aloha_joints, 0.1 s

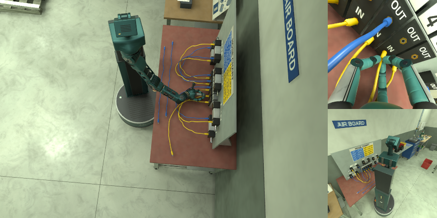R joints -51 22 47 72 -61 -12, 317 527 48, 24 92 -32, 95 -15 28, 7, tips 0 -13 152, 8 5 151, -11 6 152. Torso joints 756. Base. Camera 973 -48 2122, -29 10 -95, 25 97 3
[-0.886, 0.382, 0.828, 1.257, -1.072, -0.202, 0.05, 0.000, -0.013, 0.152, 0.008, 0.005, 0.151, -0.011, 0.006, 0.152, 0.756, 0.000, 0.000, 0.000]

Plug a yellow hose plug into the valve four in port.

[-0.871, 0.311, 1.039, 1.142, -1.141, -0.042, 0.12, 0.000, -0.017, 0.152, 0.014, 0.009, 0.152, -0.014, 0.008, 0.152, 0.756, 0.000, 0.000, -0.001]
